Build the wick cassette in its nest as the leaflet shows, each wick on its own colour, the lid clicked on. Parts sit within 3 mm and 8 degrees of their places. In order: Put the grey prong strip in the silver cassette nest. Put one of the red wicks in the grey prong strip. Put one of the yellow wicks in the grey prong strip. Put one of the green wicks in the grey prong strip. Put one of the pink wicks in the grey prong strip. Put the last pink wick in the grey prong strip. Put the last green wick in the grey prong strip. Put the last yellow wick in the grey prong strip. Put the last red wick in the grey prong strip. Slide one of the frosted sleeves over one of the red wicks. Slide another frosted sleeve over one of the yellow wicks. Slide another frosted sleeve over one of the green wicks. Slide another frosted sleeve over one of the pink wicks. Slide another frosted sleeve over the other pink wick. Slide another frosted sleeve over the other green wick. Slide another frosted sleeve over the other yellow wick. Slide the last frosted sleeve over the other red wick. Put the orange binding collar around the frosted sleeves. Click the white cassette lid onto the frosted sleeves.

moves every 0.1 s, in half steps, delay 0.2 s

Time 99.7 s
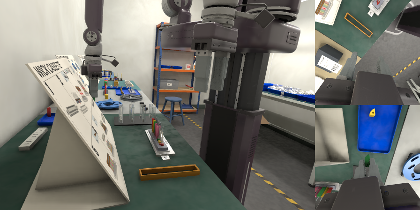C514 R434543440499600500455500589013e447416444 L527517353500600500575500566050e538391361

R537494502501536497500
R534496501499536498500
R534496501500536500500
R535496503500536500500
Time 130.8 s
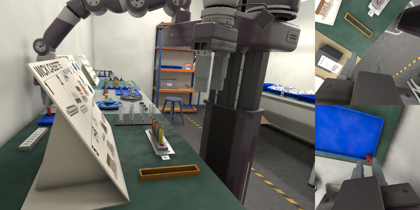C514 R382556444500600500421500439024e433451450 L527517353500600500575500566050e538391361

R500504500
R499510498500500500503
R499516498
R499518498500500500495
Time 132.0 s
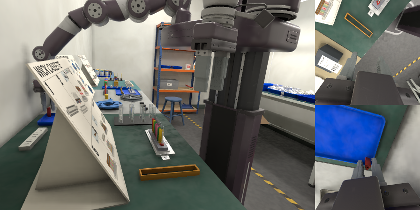C514 R381564444500600500421500439022e434462450 L527517353500600500575500566050e538391361

R504496500500500500496
hold
R502498499500500500496
R502498499
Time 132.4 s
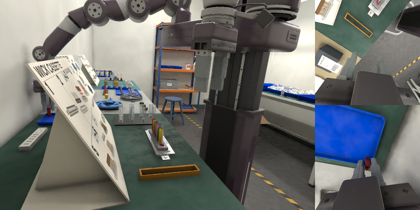C514 R382564444500600500421500439018e434461450 L527517353500600500575500566050e538391361

R502498499500500500496
hold
R503498501500500500496
hold
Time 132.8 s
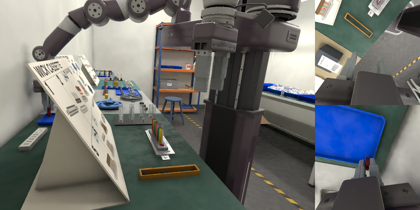C514 R382564444500600500421500439014e434462450 L527517353500600500575500566050e538391361

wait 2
R503486501
R503472501
R500448500
R505432502
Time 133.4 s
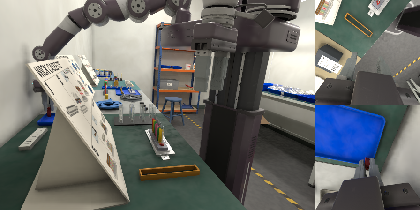C514 R381562444500600500421500439013e434458450 L527517353500600500575500566050e538391361

R529424504500504500500
R557430508500508500500
R579444506499510498500
R592458502501510497500
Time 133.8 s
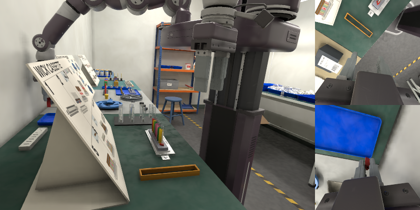C514 R385549445499600500420499440013e432437450 L526517353500600500575500566050e538391361

R598474497501508497500
R601486493501506497500
R603494492499506498500
R604496494499506498500
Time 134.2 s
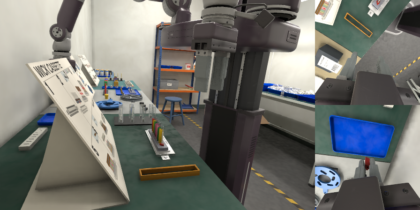C514 R401542445499600500416499445013e435424450 L527517353500600500575500566050e538391361

R606496493499506498500
R606496493501506497500
R606496493501506497500
R605494491500506500500
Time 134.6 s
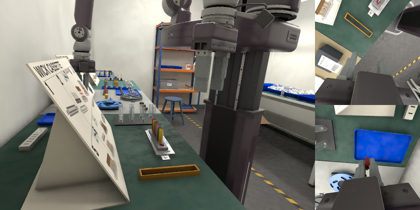C514 R425541444499600500414499450013e439415446 L527517353500600500575500566050e538391361

R603494492500506500500
R599496490499506498500
R585498465499506498500
R570500439499506498500
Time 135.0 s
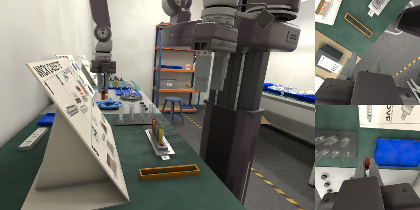C514 R447540442499600500411499454013e442414439 L527517353500600500575500566050e538391361

R565498424499508498500
R566496421499508498500
R566498421498508501500
R569500422497508499500
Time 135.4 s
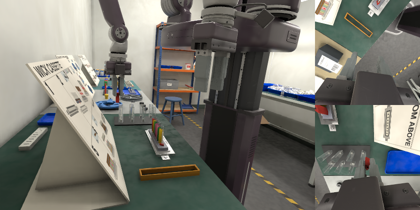C514 R462540429500600501409500459013e452415419 L527517353500600500575500566050e538391361

R570500424497508499500
R567498423499508498500
R566496421499508498500
R565494419496506497500
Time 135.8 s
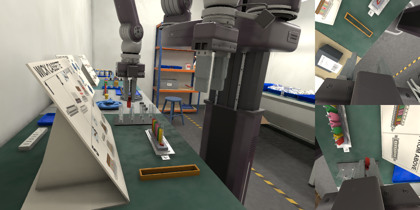C514 R476540413499600501407499464013e471414399 L527517352500600500575500566050e538391361

R567496418496506497500
R564498422499508498500
R558500432499508498500
R552502442499506498500
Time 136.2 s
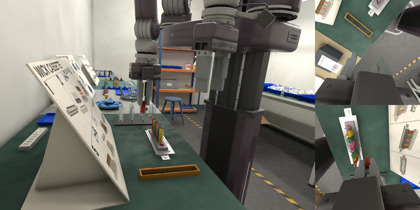C514 R491539396499600500405499469013e491413390 L527517352500600500575500566050e538391361

R547502455499504498500
R541502465499504498500
R527508478
R514512489
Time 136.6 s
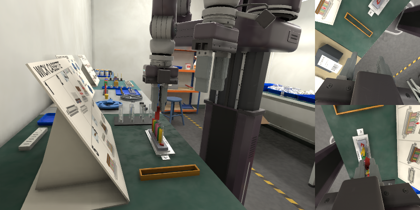C514 R502540385500600501404500473013e503413387 L527517352500600500575500566050e538391361

R505512497
R501508502498502501500
R500504504
hold
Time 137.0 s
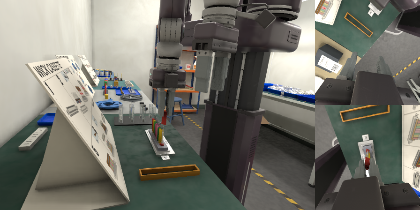C514 R505543383500600500403500474013e505416386 L527517352500600500575500566050e538391361

hold
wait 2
R499500503
R498500505
hold
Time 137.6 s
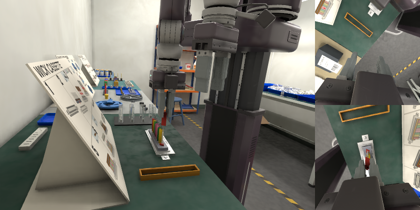C514 R505543383500600500403500475013e505416386 L527517352500600500575500566050e538391361

hold
hold
R501500502
R500500500
R500502500
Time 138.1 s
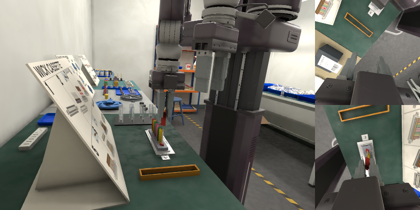C514 R504543383500600500403500475013e504416386 L527517352500600500575500566050e538391361

R501504502
R501506502
R501506502
R501506502
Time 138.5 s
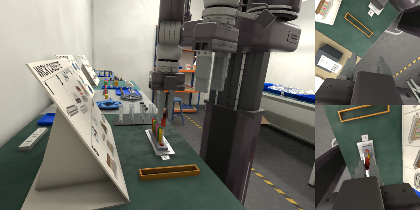C514 R504544383500600500403500475013e504417386 L527517352500600500575500566050e538391361

R499508503
R499510503
R502514504
R501514502
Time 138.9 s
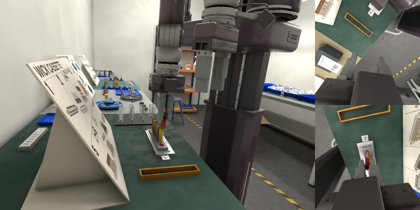C514 R504546383500600500403500475013e504419385 L527517352500600500575500566050e538391361

R500510500
R500508500
R499510503
R500518504
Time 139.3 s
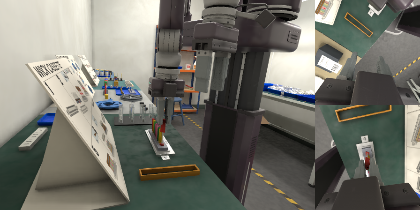C514 R504549383500600500403500475013e504422384 L527517352500600500575500566050e538391361

R501522502
R501522502
R499520503
R499520503
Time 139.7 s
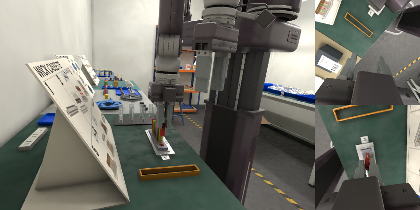C514 R504553383500600500403500475013e504426383 L527517352500600500575500566050e538391361

R502518504
R502514504
R501510502
hold
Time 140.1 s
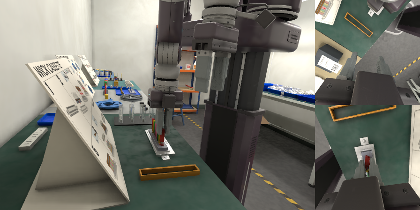C514 R504557383500600500403500475013e504431382 L527517352500600500575500566050e538391361

R501502502
hold
hold
hold
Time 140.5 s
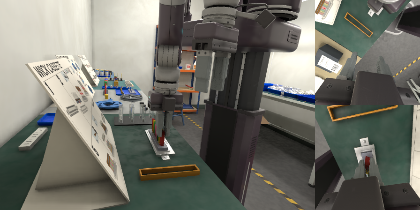C514 R504558383500600500403500475013e504431382 L527517352500600500575500566050e538391361

R501502502500498500514
R501502502500498500509
hold
hold
hold
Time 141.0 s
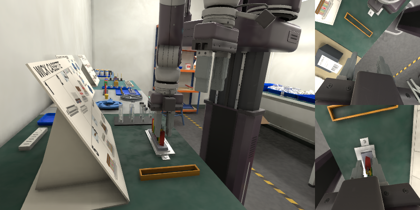C514 R504558383500600500403500474022e504431382 L527517352500600500575500566050e538391361

hold
R500486504
R500472504
R499456503
R495448504500500500506
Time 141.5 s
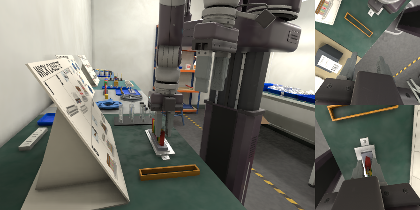C514 R504558383500600500403500474022e504431382 L527517352500600500575500566050e538391361

R474446524500492500500
R448454545500482500500
R437472557500474500500
R438490559500468500500
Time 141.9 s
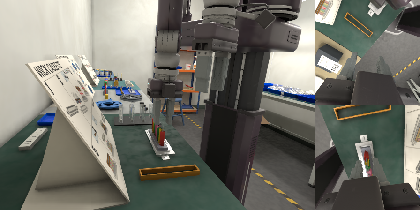C514 R501546386500600500405500470028e498418386 L527517352500600500575500566050e538391361

R441500557500464500500
R442502555501464502500
R441500557501464502500
R440498556501464502500
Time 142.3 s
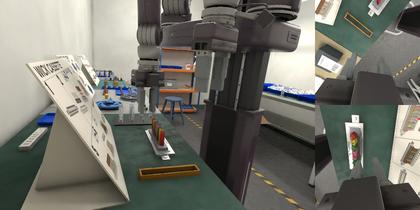C514 R487544397501600499414500448028e482418392 L527517352500600500575500566050e538391361

R439496558501464502500
R439496558501464502500
R440496556501464502500
R441496557501462502500
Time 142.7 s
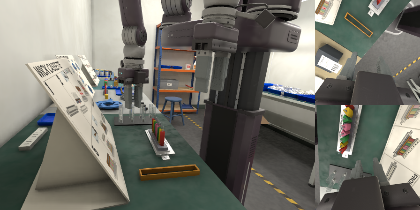C514 R474544409501600499431500428028e466417403 L527517352500600500575500566050e538391361

R441496557501462502500
R445498556501466502500
R454500547501472502500
R466500534501478502500
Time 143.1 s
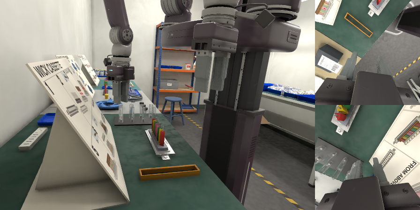C514 R463543419501600499450500414028e455417413 L527517353500600500575500566050e538391361

R482500518
hold
R501498502501500502500
hold
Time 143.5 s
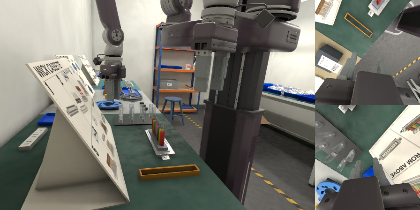C514 R456543426501600499464500407028e449417423 L527517353500600500575500566050e538391361

Re494500492
hold
hold
hold
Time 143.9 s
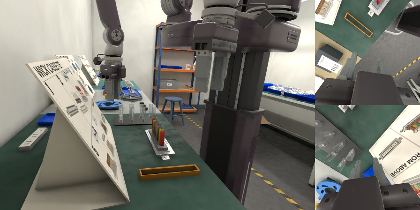C514 R456543426500600500464500407028e448417422 L527517353500600500575500566050e538391361

hold
hold
R502498499
R504498498
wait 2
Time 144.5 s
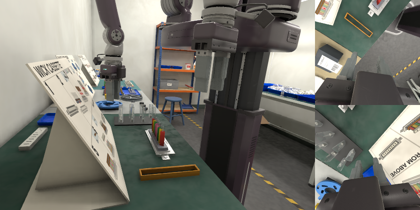C514 R456543426500600500464500407028e449417422 L527517353500600500575500566050e538391361

hold
B496500500
B485500500
B469500501
B455500501
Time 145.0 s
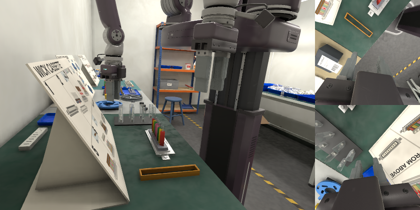C514 R456544426500600500464500407028e451417423 L527517353500600500575500566050e540391363

B447500501
B446500500
B450500500
B461500500
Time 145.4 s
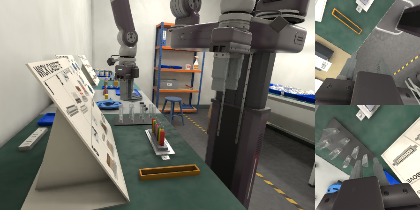C514 R473543438500600500464500407028e467417435 L544517365500600500575500566050e557391375

B476500501
hold
hold
hold
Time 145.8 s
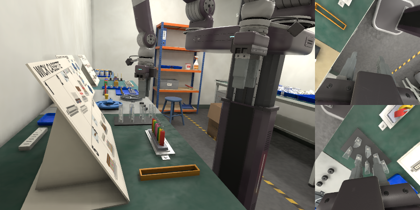C514 R485543447500600499464499407028e477417442 L556517374499600500575501566050e566391381

hold
hold
hold
hold
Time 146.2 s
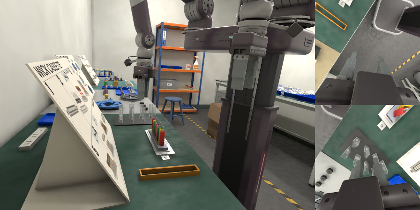C514 R483543446500600500464500407028e476417442 L554517372500600500575500566050e566391381

hold
hold
hold
R503506501
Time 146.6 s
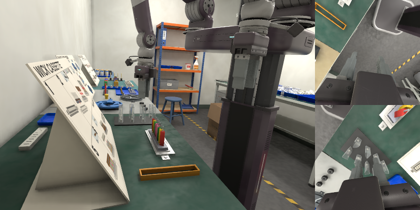C514 R483543446500600500464500407028e476417442 L555517373500600500575500566050e566391381

R503516501500500500503
R502528499
R502534499500500500496
R502536499
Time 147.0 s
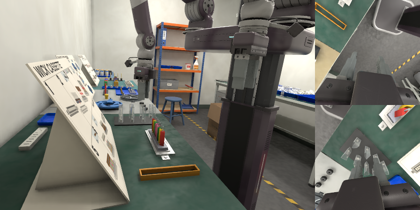C514 R483546446500600500464500407031e475420441 L555517373500600500575500566050e566391381

R501534502
R503528501
R503522501
R502516499
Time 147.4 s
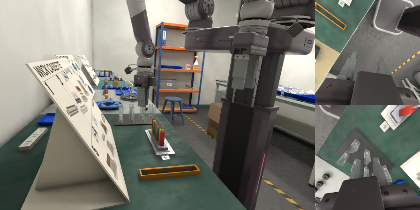C514 R483553446501600500464500407027e474427440 L554517373500600500575500566050e566391381

R500510500
R501504502
hold
hold
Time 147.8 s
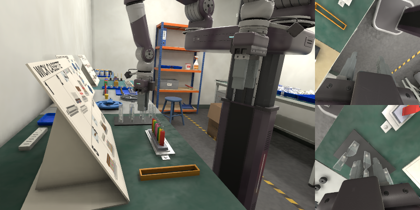C514 R483557446500600500464500407027e474431440 L555517373500600500575500566050e566391381

hold
R500500500500500500497
hold
R503498501500500500497
R503498501
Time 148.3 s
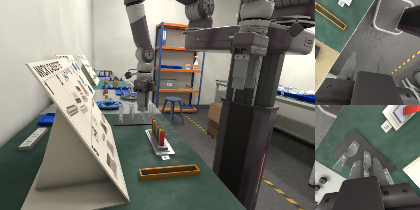C514 R483557446500600500464500407024e473431440 L555517373500600500575500566050e566391381

R503498501500500500497
hold
R501498502500500500497
hold
